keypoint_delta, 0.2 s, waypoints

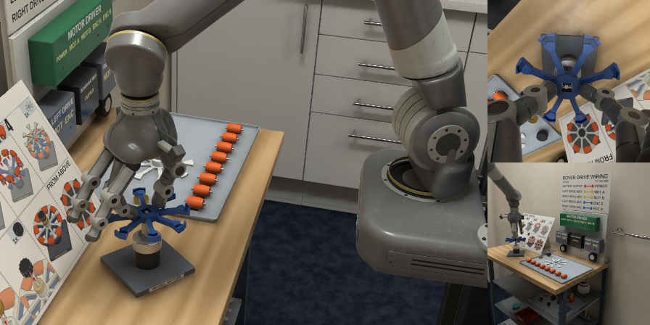R -128 700 1042, 2 100 2, -78 3 -62, 29, tips 0 -28 176, 30 112 166, 0 25 178, -30 112 166. Camera 1640, 3 51 86, 100 -5 0

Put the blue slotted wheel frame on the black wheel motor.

R500505500488501491512500509t500505498i500500500m500492497r500500500
